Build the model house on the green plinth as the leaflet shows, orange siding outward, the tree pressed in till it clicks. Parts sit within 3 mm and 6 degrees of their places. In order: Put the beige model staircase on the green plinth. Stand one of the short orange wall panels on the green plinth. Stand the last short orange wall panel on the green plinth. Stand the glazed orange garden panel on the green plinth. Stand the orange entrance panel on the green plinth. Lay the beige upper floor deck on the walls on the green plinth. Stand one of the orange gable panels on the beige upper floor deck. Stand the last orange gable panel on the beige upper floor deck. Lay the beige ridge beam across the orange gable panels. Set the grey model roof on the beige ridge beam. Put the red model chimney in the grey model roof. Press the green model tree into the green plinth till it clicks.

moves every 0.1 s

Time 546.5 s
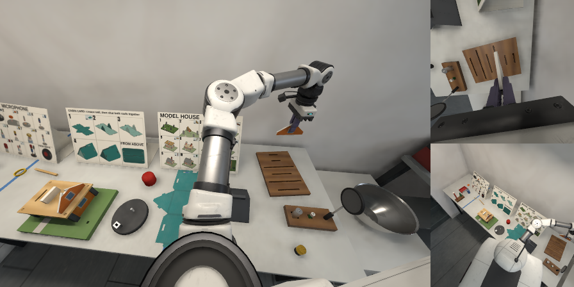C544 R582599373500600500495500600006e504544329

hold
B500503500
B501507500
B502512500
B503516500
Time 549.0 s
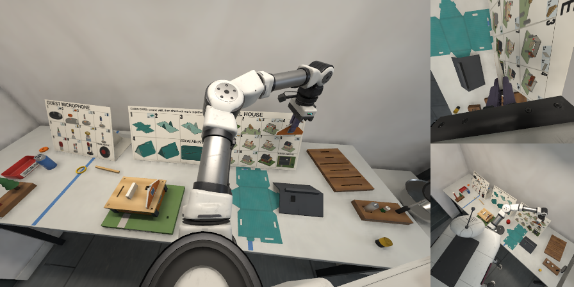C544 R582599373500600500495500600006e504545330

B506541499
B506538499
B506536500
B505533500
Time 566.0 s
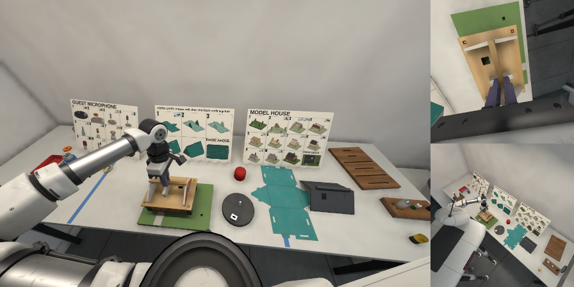C544 R451626323498599484492484402009e407563254

R500504500513500499500
R501504500512500499500
R500503500508500499500
R500503500
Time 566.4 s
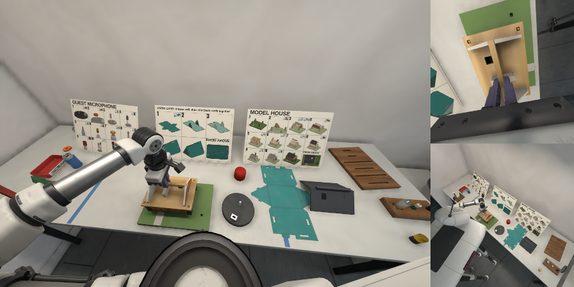C544 R451628323500600499492499400009e406566245

hold
hold
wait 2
R500501500500500500514
R500501500500500500512
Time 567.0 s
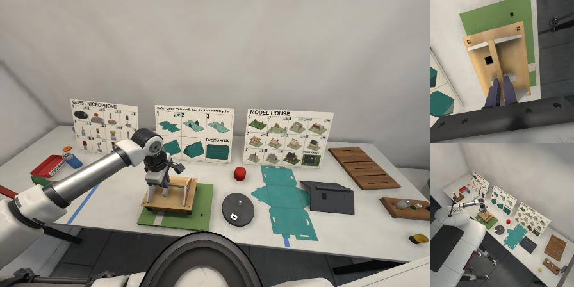C544 R451628322500600500492500400009e406566245

hold
hold
R500500500
hold
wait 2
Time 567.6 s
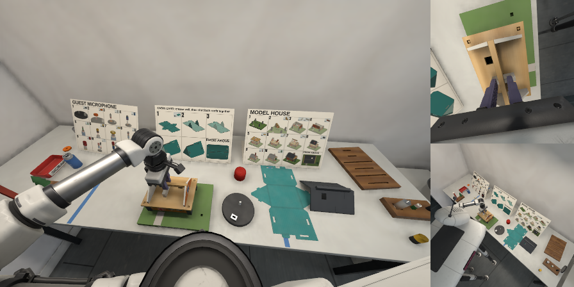C544 R451628322500600499492499400021e406567244

R500488500
R503478501500500500506
R518478506
R536486511500500500514
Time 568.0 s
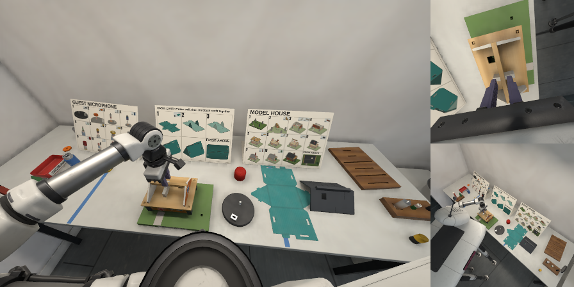C544 R453622323500600500492500400021e406563247

R550495516
R556500517
R558503515
R558503511
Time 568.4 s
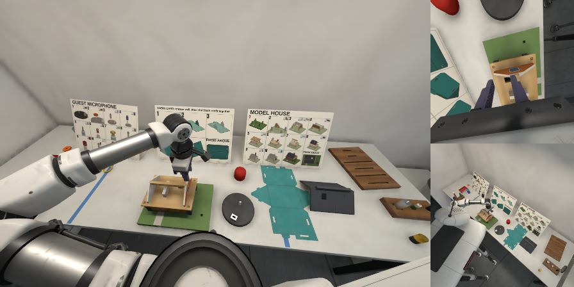C544 R475621330499600500492500400035e410559268

R558503507
R559502504
R559503501
R559503499
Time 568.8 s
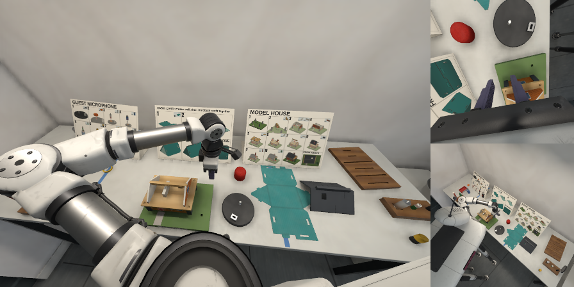C544 R499622332499600500492500400035e420556290

R558503496
R559502495
R559502494
R559503493
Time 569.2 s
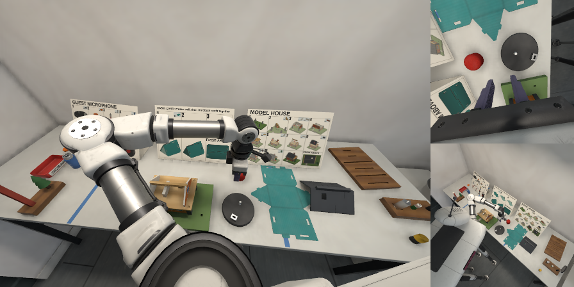C544 R523623330499600500492500400035e436554309

R558503492
R558502493
R558502494
R559503495
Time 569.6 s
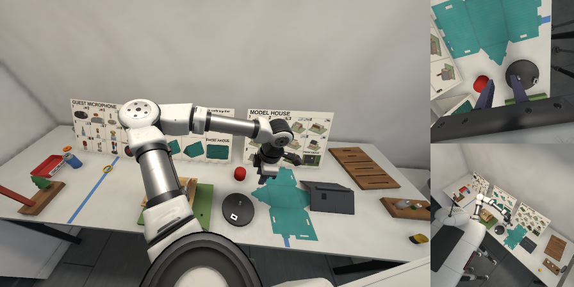C544 R547624327499600500492500400035e458553324

R559503497
R559503499
R559502501
R559503501
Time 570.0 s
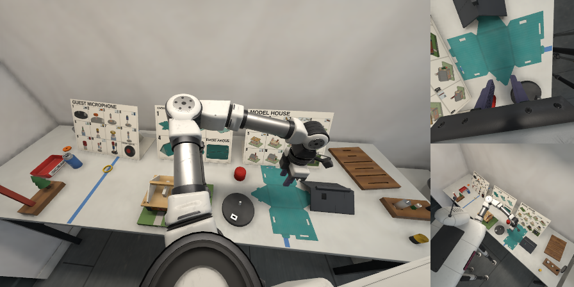C544 R571626327499600500492500400035e482554332

R559503502
R559503502
R559502503
R560502503
